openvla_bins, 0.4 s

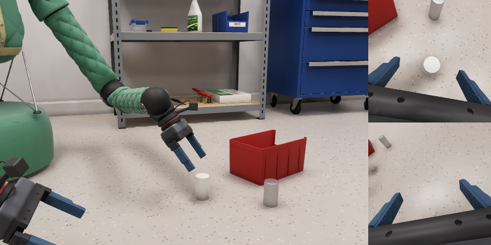R -197 191 578, 82 49 30, 14 34 -93, 110. L 34 109 960, 57 82 -1, -31 21 -93, 110. Camera 426, -1 -98 -21

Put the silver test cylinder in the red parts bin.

128 128 128 128 128 128 255 120 136 126 128 132 129 255
